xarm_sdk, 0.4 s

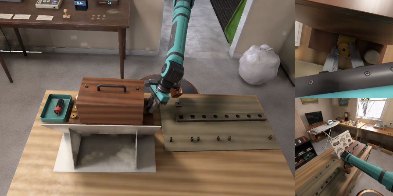R 535 -220 46, 14 -42 -89, -95 -32 1, 25. Camera 1328 -368 954, -68 11 -72, 11 99 5
arm.set_servo_cartesian([535.0, -219.8, 45.5, 179.6, -26.5, -70.9])
arm.set_gripper_position(196)

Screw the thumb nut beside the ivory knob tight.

arm.set_servo_cartesian([539.7, -221.6, 45.2, 179.7, -27.0, -130.1])
arm.set_gripper_position(134)
